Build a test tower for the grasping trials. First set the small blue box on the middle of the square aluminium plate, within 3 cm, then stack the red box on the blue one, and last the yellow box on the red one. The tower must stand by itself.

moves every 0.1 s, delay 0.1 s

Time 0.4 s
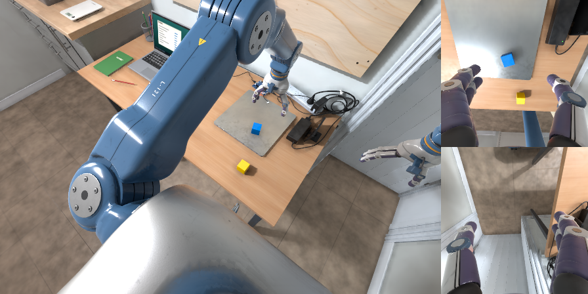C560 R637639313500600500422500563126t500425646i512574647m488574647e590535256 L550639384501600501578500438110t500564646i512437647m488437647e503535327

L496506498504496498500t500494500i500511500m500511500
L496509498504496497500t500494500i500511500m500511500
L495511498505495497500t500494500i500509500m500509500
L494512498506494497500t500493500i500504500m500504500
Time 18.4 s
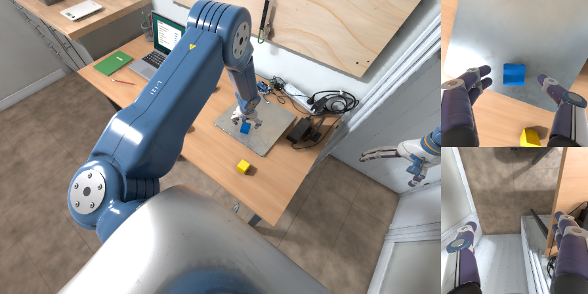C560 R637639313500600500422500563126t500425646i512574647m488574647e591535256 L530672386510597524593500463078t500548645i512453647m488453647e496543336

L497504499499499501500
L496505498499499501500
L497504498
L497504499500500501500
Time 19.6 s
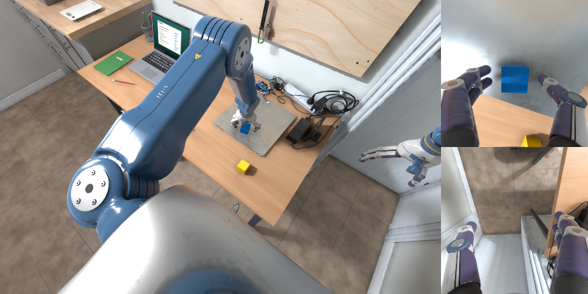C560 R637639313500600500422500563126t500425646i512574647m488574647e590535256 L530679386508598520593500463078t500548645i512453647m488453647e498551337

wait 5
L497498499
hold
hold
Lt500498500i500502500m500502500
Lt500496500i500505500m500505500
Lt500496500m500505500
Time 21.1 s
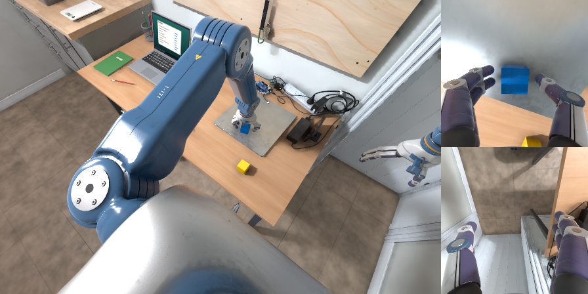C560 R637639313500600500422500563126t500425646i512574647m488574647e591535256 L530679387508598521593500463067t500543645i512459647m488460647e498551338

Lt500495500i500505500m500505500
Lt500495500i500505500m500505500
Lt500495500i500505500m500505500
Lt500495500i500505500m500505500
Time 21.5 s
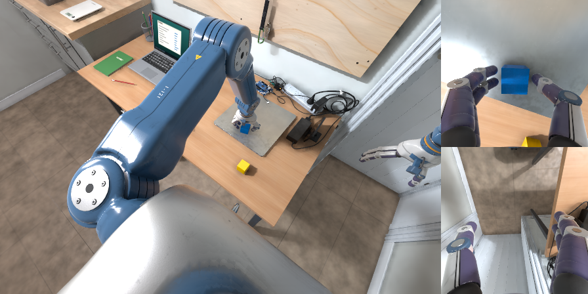C560 R637639313500600500422500563126t500425646i512574647m488574647e591535256 L530679387508598521593500463055t500537646i512465647m488465647e498551338

Lt500495500i500505500m500505500
Lt500495500i500505500m500505500
Lt500495500i500505500m500505500
Lt500495500i500505500m500505500
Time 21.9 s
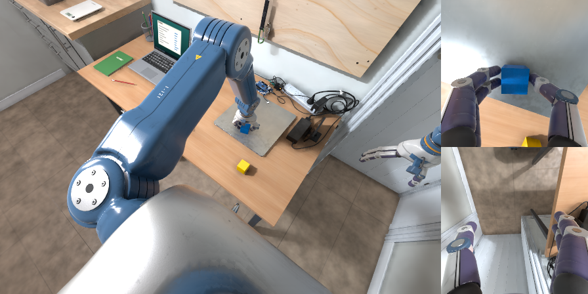C560 R637639313500600500422500563126t500425646i512574647m488574647e591535256 L530679387508598521593500463044t500532646i512470647m488471647e498551338

Lt500495500i500505500m500505500
Lt500499500i500502500m500501500
Lt500495499i500503499m500503499
Lt500490497i500507498m500507498
Lt500486496i500510497m500510497
Lm500510497
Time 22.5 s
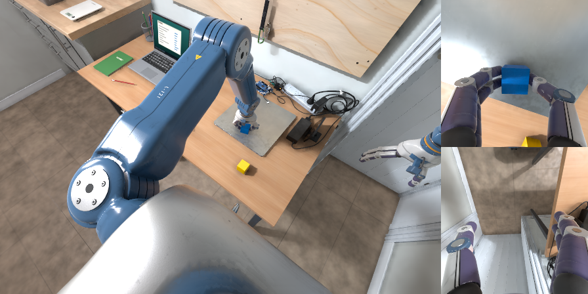C560 R637639313500600500422500563126t500425646i512574647m488574647e591535256 L530679387508598521593500463037t500528646i512474647m488474647e498551338

Lt500486496i500511497m500511497
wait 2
L498496499
L498493499
L497488498
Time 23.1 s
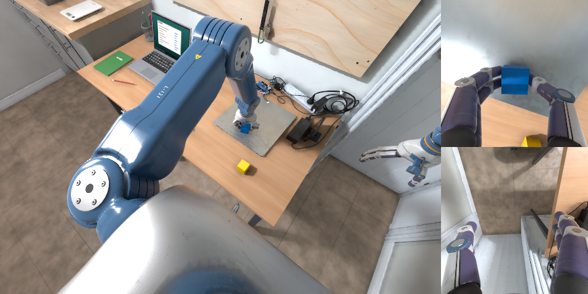C560 R637639313500600500422500563126t500425646i512574647m488574647e591535256 L530678387508597521593500463035t500527645i512475646m488475646e498551337

L497485499500501501500
L501483502500504501500
L505484507501506500500
L509489512501507500500
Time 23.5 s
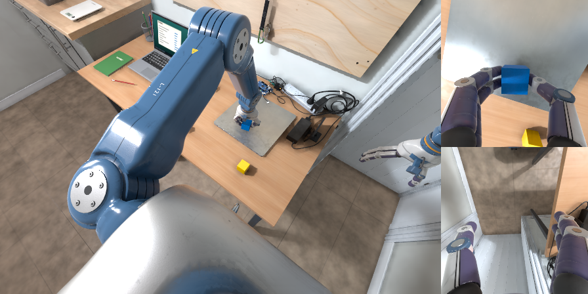C560 R637639313500600500422500563126t500425646i512574647m488574647e591535256 L532673388509598520591500459035t500527645i512475646m488475646e497547337

L512493516500507501500
L515496518500508501500
L515498518500509500500
L514499518500508499500
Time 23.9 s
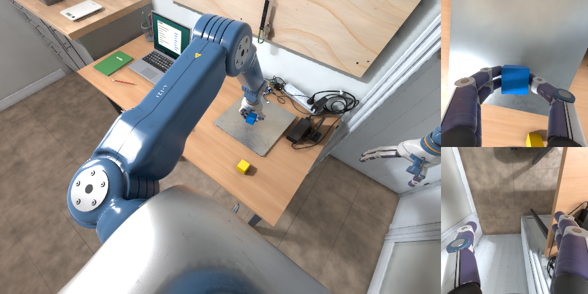C560 R637639313500600500422500563126t500425646i512574647m488574647e590535256 L538670395510598519586501449035t500527645i512475646m488475646e498550337

L513500518501508500500
L509506511500508500500
L505512504499507501500
L500514499499504501500
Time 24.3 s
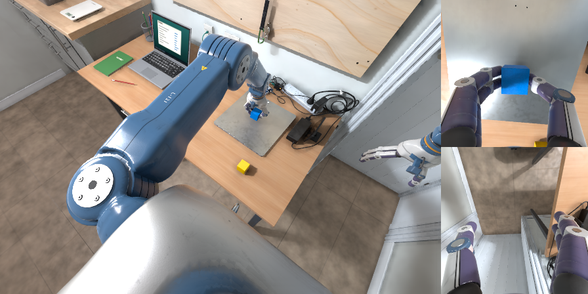C560 R637639313500600500422500563126t500425646i512574647m488574647e591535256 L544673402512598516579500439035t500527645i512475646m488475646e499559338

L496514495499502500500
L493513492
L492510490
L492506489499500501500
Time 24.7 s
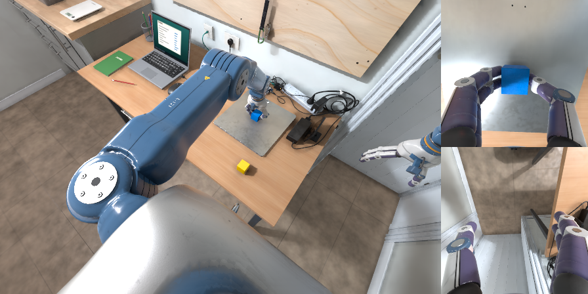C560 R637639313500600500422500563126t500425646i512574647m488574647e591535256 L545677404513598516577500436035t500527645i512475646m488475646e500568338

L492504489
hold
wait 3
L491505487
hold
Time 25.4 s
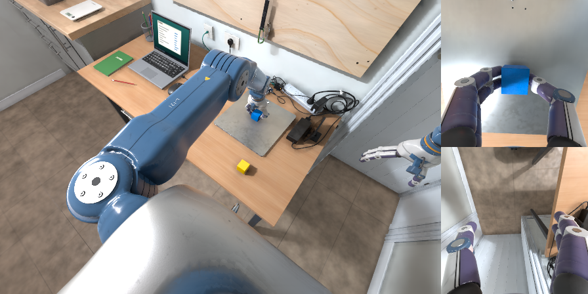C560 R637639313500600500422500563126t500425646i512574647m488574647e590535256 L546677405514598517577500436035t500527645i512475646m488475646e500568338

hold
L491505486
L491506486
L491507487498500501500
L491507487
L491507487
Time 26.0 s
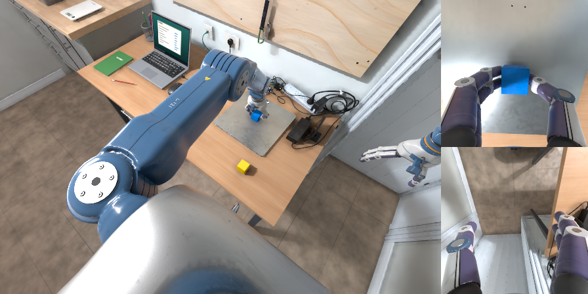C560 R637639313500600500422500563126t500425646i512574647m488574647e591535256 L545678404514598517577500436035t500527645i512475646m488475646e500568338

L492507487
L492507487
L491506488
L491506488
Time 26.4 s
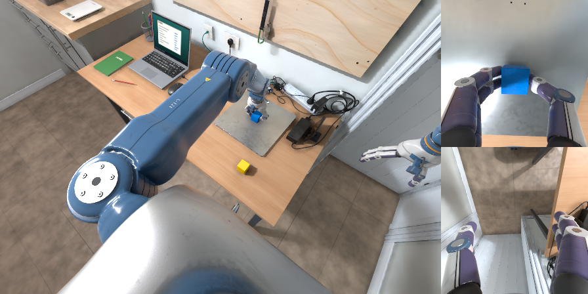C560 R637639313500600500422500563126t500425646i512574647m488574647e590535256 L545679404514598517577500436035t500527645i512475646m488475646e500569338

L491507487497500501500
L491508487
L491504488498500501500
L491504487
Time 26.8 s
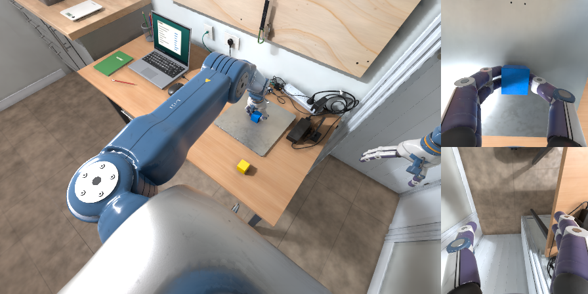C559 R637639313500600500422500563126t500425646i512574647m488574647e591535256 L546679404515598517577499436035t500527645i512475646m488475646e500570339

hold
hold
hold
hold
Lt500487497i500510498m500510498
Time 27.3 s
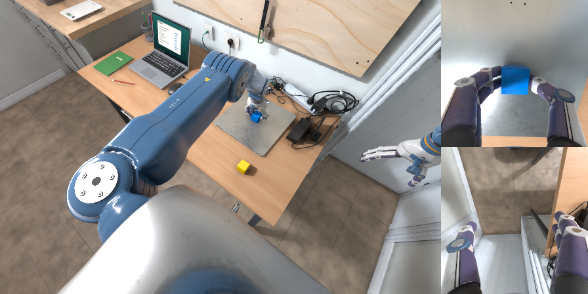C560 R637639313500600500422500563126t500425646i512574647m488574647e591535256 L546679404515597517577499436035t500527645i512475647m488475646e500569338

L491505488t500494498i500505499m500505499
Lt500501500i500499500m500499500
L491505487t500502500i500498500m500498500
Lt500504500i500496500m500496500
Lt500510500i500489500m500489500
hold
L492504488498500502500t500506500i500493500m500493500
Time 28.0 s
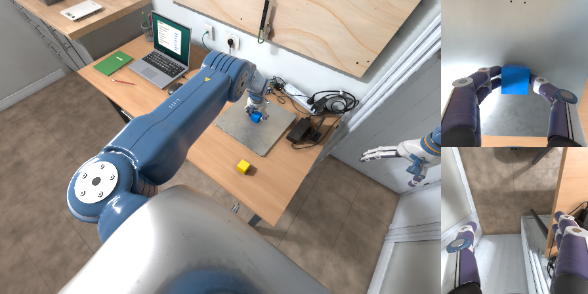C560 R637639313500600500422500563126t500425646i512574647m488574647e591535256 L545679403515597517577499436046t500533646i512470647m488470647e500569338

hold
hold
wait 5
L491504489
hold
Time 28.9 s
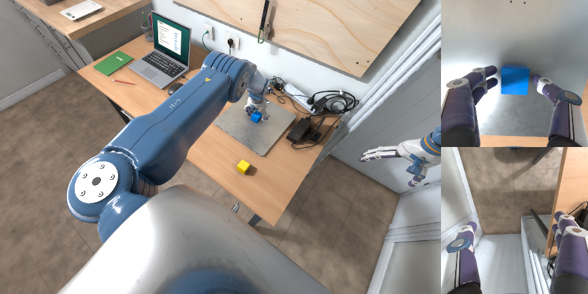C560 R637639313500600500422500563126t500425646i512574647m488574647e590535256 L545679404514598517577500436058t500538646i512463647m488463647e500569338

hold
Lt500501500i500499500m500499500
L492502487t500510500i500490500m500490500
L492499488
L493495489
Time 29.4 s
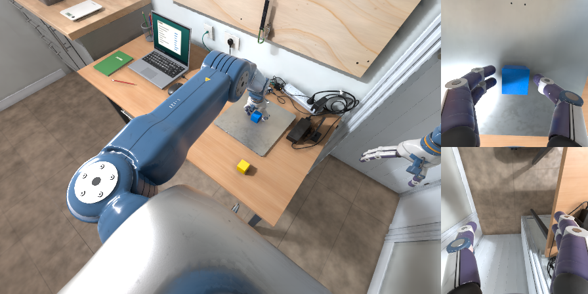C560 R637639313500600500422500563126t500425646i512574647m488574647e591535256 L546678404514598517577500436068t500543646i512458647m488458647e500569338

L493491489498500501500
L493486489
L492482490
L488479492499500501500
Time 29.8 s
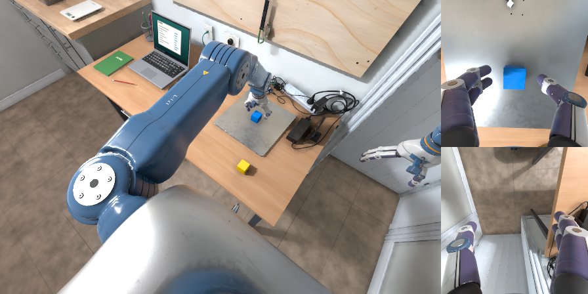C560 R637639313500600500422500563126t500425646i512574647m488574647e590535256 L546672404515597517577500436077t500548646i512454647m488454647e500563338

L482478493500500500500
L472484492499501501500
L464493491499502501500
L460498492499503501500
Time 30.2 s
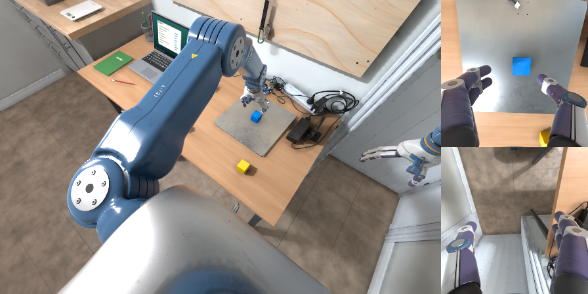C560 R637639313500600500422500563126t500425646i512574647m488574647e590535256 L538664403515597517576500435078t500548646i512453647m488454647e495551339

L459499495500504501500
L458501495500504501500
L456502495499503501500
L456501494499503502500
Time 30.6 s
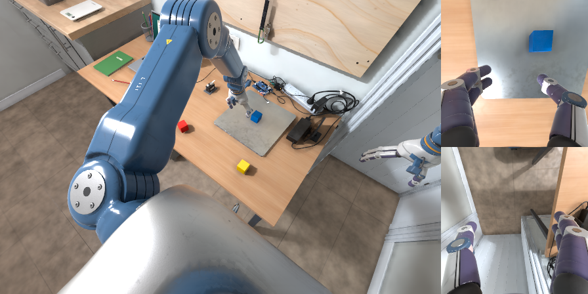C560 R637639313500600500422500563126t500425646i512574647m488574647e591535256 L521664400516598515572499431078t500548646i512453647m488454647e484545342

L453501493500504502500
L453501493500504502500
L454501492499503502500
L454500491499503502500
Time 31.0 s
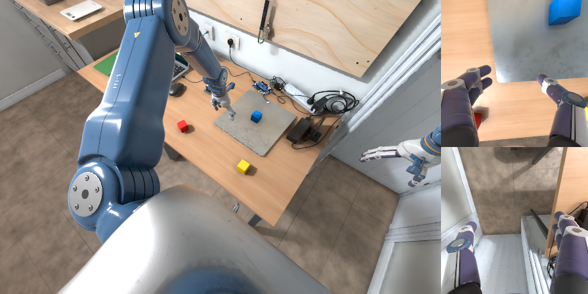C560 R637639313500600500422500563126t500425646i512574647m488574647e591535256 L503666398516598513568499426078t500548646i512453647m488454647e468542346

L455499492499503502500
L456499491499503502500
L455498490500503502500
L457498490500503502500
